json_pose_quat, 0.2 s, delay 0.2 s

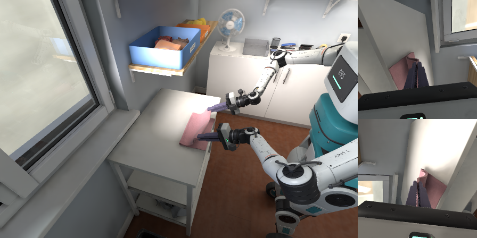R 617 -117 865, 89 14 -44, -44 -7 -90, 5. L 612 125 868, 89 -9 -44, 44 -5 90, 5. Base. Camera 485 739 1545, 28 -70 -66, -94 -35 -2
{"right": {"position": [0.617, -0.117, 0.865], "rotation": [0.402, -0.648, 0.549, -0.343], "gripper": 0.005}, "left": {"position": [0.612, 0.125, 0.868], "rotation": [0.393, 0.631, 0.568, 0.353], "gripper": 0.005}, "base": [0.000, 0.000, 0.000]}

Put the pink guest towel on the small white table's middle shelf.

{"right": {"position": [0.604, -0.116, 0.842], "rotation": [0.382, -0.659, 0.559, -0.326], "gripper": 0.004}, "left": {"position": [0.598, 0.126, 0.844], "rotation": [0.376, 0.641, 0.577, 0.339], "gripper": 0.000}}
